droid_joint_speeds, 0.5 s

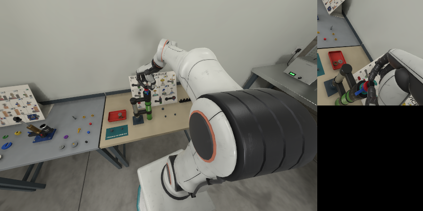R joints 14 -10 113 15 59 -69, 550 -12 1087, 1 1 -100, 90 43 1, 3, tips 16 49 154, 27 82 157, 9 64 88, -15 61 79, -31 60 72. Torso joints 455. Base. Head -23 48. Camera 13 126 1520, 62 -26 -74, -39 -92 0

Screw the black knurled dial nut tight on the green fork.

[0.02, 0.00, 0.02, 0.07, 0.02, -0.08, 1.00, 0.002, 0.000, -0.002, 0.000, 0.000, 0.000, 0.000, 0.000, 0.000, 0.000, 0.000, 0.000, 0.000, 0.000, 0.000, 0.000, 0.000, 0.000, 0.000, 0.00, 0.00]
